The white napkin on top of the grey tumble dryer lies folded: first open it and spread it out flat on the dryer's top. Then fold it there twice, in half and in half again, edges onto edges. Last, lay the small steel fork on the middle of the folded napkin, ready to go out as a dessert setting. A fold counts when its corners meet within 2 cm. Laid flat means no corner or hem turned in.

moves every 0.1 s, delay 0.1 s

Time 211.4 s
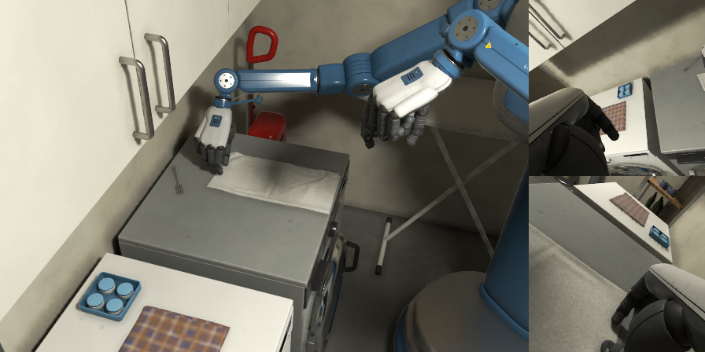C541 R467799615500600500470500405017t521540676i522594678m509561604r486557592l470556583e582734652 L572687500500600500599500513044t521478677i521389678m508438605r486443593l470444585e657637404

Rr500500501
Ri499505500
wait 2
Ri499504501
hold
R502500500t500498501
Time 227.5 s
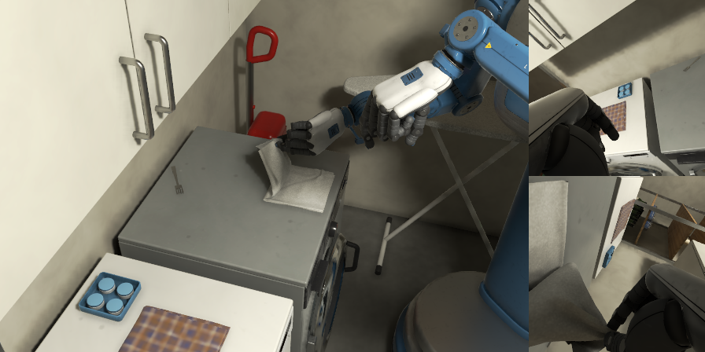C541 R514760599409528529469500405000t522556675i526575677m509564589r486561580l469559573e671763667 L572688500500600500599500513044t521478677i521389678m508438605r486443593l470444585e656637404

R471485510499500497500e458491515
R471493510498500497500e462491513
R475502508499500497500e471493507
R493513503500500500500e496501497
R511519497501500504500e519508489
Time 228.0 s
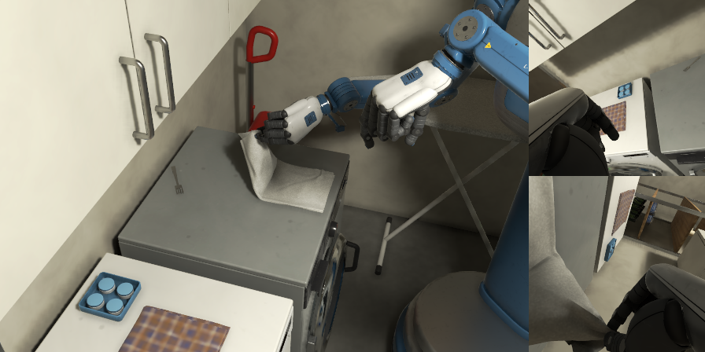C541 R499758604410534529469500405000t522556675i526575677m509564589r486561580l469559573e652758674 L572687500500600500599500513044t521478677i521389678m508438605r486443593l470444585e656637404

R522519493501499505500e530511485
R522511492501499505500e527510485
R514505495501500503500e514506490
Re502503495
hold
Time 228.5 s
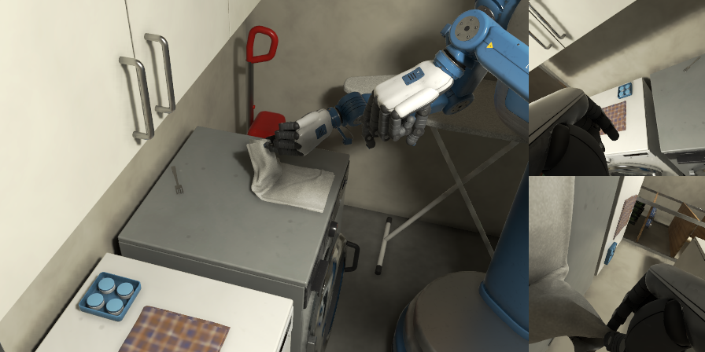C541 R507764601408527529470500405000t522556675i526575677m509564589r486561580l469559573e664762668 L573687499500600500599500513044t521478677i521389678m508438605r486443593l470444585e656637404

hold
hold
hold
hold
hold
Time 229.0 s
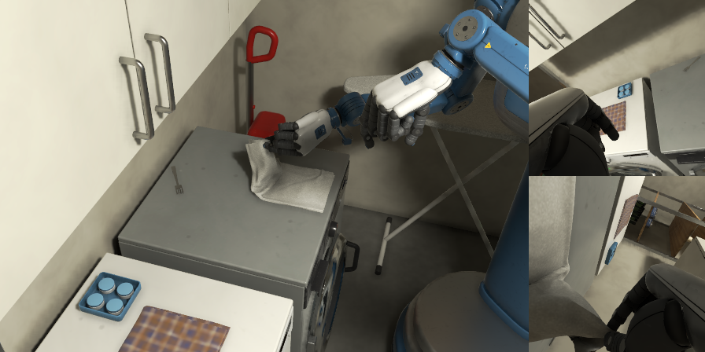C541 R507765601408528529470500405000t522556675i526575677m509564589r486561580l469559573e664762668 L572687500500600500599500513044t521478677i521389678m508438605r486443593l470444585e656637404

hold
hold
hold
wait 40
R510502497501500501500
R518507494501500502500
